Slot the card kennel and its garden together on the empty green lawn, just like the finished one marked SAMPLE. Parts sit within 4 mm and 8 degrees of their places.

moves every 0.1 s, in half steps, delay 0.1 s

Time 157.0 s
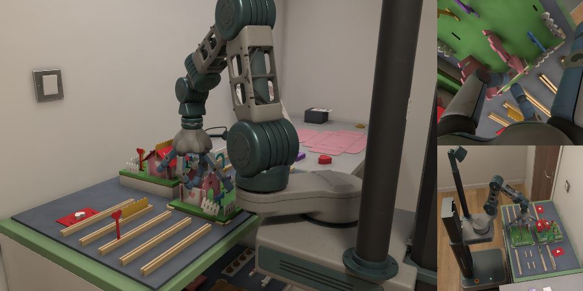C516 R481596491498600498443497418008t500486657i624500638m500513657r376500638e513488443

R503438512500504500500
R505420519500510500500
R508404539500520500500
R512396557500528498500
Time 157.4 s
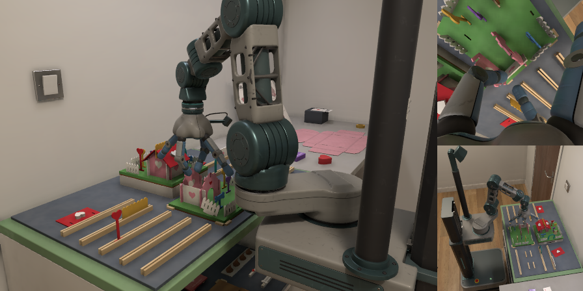C516 R482584493498600498440497420020t500480657i624500638m500519657r376500638e517487439

R516400578500534498500
R518412594500538498500
R522428608500542498500
R524444616500546498500e482514589
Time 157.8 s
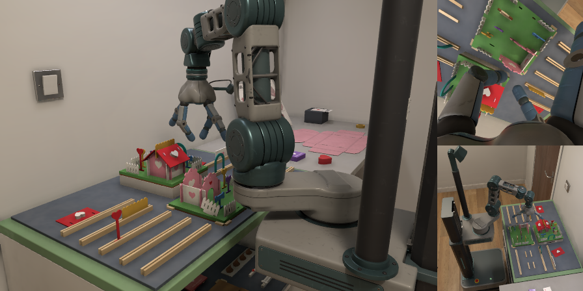C516 R485563508499600499423498436020t500480657i624500638m500519657r376500638e517487445

R526460624500548498500
R524472626501550498500
R526486632502552500500
R526500632502552500500
